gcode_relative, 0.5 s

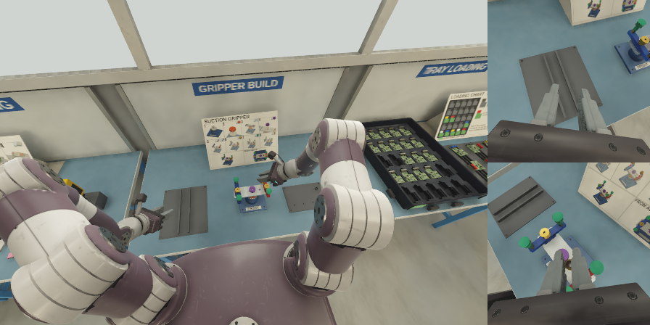R 440 -155 200, 34 58 -74, 86 -51 0, 15. L 341 256 200, 58 -31 -75, -48 -88 -1, 32. Base. Camera 15 -10 897, 60 -9 -80, -15 -99 0

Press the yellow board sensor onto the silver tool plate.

T1 G91 G1 X0.1 Y2.2 Z-41.4 A-0.1 B-0.1 C0.3 S0.0
